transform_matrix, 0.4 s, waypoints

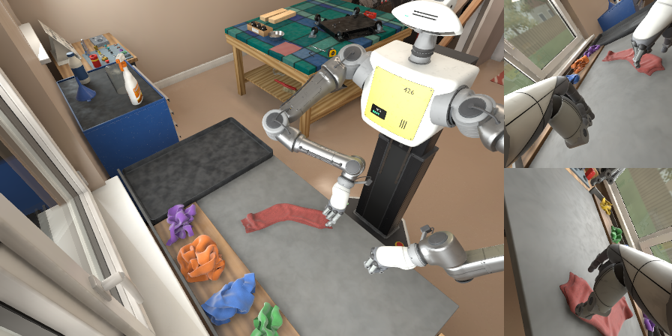R 420 35 52, 20 -28 -94, 82 58 0, 48, tips 11 7 134, 16 95 135, 6 47 80, -11 44 71. L 501 295 121, 12 -13 -98, -70 69 -17, 0, tips 22 -48 87, 19 -51 134, 7 -47 80, -10 -43 71. Base. Camera 1027 450 1061, -37 -59 -72, -81 59 -7
right matrix: -0.541 0.818 0.195 0.420 0.769 0.575 -0.279 0.035 -0.341 -0.001 -0.940 0.052; gripper: 0.048; thumb: 0.011 0.007 0.134; index: 0.016 0.095 0.135; middle: 0.006 0.047 0.080; ring: -0.011 0.044 0.071
left matrix: -0.705 -0.699 0.119 0.501 -0.709 0.694 -0.125 0.295 0.005 -0.173 -0.985 0.121; gripper: 0.000; thumb: 0.022 -0.048 0.087; index: 0.019 -0.051 0.134; middle: 0.007 -0.047 0.080; ring: -0.010 -0.043 0.071
base: 0.000 0.000 0.000

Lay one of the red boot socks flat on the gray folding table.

right matrix: -0.542 0.818 0.194 0.422 0.769 0.576 -0.278 0.032 -0.339 -0.002 -0.941 0.014; thumb: 0.012 0.007 0.134; index: 0.016 0.096 0.135
left matrix: -0.705 -0.699 0.119 0.501 -0.709 0.694 -0.124 0.294 0.004 -0.172 -0.985 0.122; thumb: 0.023 -0.048 0.087; index: 0.018 -0.050 0.134; ring: -0.010 -0.043 0.072
